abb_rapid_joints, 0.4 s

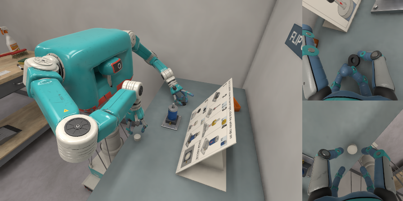R joints 70 40 -77 126 -106 88 105, 308 -111 937, 1 0 -100, -99 11 -1, 60, tips 0 -37 123, 36 0 123, 0 37 123, -37 0 123. L joints 5 54 -31 122 -156 46 -58, 435 272 872, 69 -30 -66, -38 -93 2, 36, tips 0 25 123, 98 0 106, 0 -25 123, 17 0 79. Torso joints 506. Base. Camera 611 -556 1481, -36 73 -58, 90 44 0
T_ROB_R: MoveAbsJ [70.0,40.3,-76.9,126.1,-106.0,87.8,105.2], vmax, fine, tool0;
T_ROB_R: g_MoveTo 60.4;
T_ROB_R: Set_thumb [0.0,-37.1,123.4];
T_ROB_R: Set_index [36.3,0.0,123.0];
T_ROB_R: Set_middle [0.0,36.7,123.1];
T_ROB_R: Set_ring [-36.7,0.0,122.8];
T_ROB_L: MoveAbsJ [4.7,53.7,-31.1,122.3,-156.2,46.3,-57.8], vmax, fine, tool0;
T_ROB_L: g_MoveTo 36.4;
T_ROB_L: Set_thumb [0.0,24.6,122.7];
T_ROB_L: Set_index [98.4,0.0,106.1];
T_ROB_L: Set_middle [0.0,-25.1,123.0];
T_ROB_L: Set_ring [17.2,0.0,79.1];
Set_torso [505.8];
Set_base [0.0,0.0,0.0];

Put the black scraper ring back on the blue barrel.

T_ROB_R: MoveAbsJ [69.2,39.9,-77.7,125.5,-107.2,87.4,104.6], vmax, fine, tool0;
T_ROB_R: g_MoveTo 60.7;
T_ROB_R: Set_thumb [0.0,-37.7,123.4];
T_ROB_R: Set_index [37.1,0.0,122.9];
T_ROB_R: Set_middle [0.0,36.8,123.0];
T_ROB_R: Set_ring [-36.8,0.0,122.7];
T_ROB_L: g_MoveTo 31.6;
T_ROB_L: Set_thumb [0.0,21.6,122.7];
T_ROB_L: Set_index [98.3,0.0,105.8];
T_ROB_L: Set_middle [0.0,-21.1,123.0];
T_ROB_L: Set_ring [17.1,0.0,79.7];
Set_base [0.2,0.0,0.0];
